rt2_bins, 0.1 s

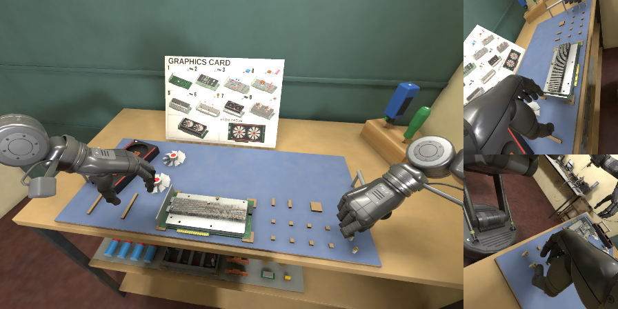R 425 -223 41, -4 8 -100, -49 87 9, 7, tips 17 31 106, 18 63 108, 6 43 74, -10 40 66, -21 39 59. L 411 290 121, 0 0 -100, -65 76 -1, 58, tips 15 -10 124, 21 -83 126, 4 -83 125, -12 -84 122, -27 -85 109. Base. Camera 145 13 516, 73 12 -68, 14 -99 -2

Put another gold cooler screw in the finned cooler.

0 128 128 128 128 128 128 237 128 128 128 128 128 128 128 128 128 128 128 128 128 128 128 128 128 128 128 128 128 101 128 128 128 128 128 128 128 128 128 128 128 128 128 128 128 128 128 128
